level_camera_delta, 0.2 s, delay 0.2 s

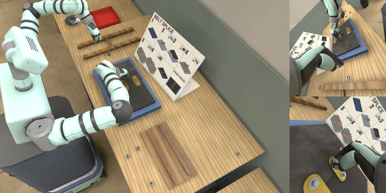R -120 979 759, -1 100 0, 78 1 63, 5, tips 11 27 104, 13 51 106, 5 38 53. L -276 884 966, -1 100 0, -78 -1 63, 0, tips 11 -40 102, 18 -37 104, 3 -41 105. Base. Camera 1887, 0 83 55, 100 0 0

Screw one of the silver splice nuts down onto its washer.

R500500500499592499495t504510497i501488496m500499501 L500500500t504493497i499504498m501504498 B500500500
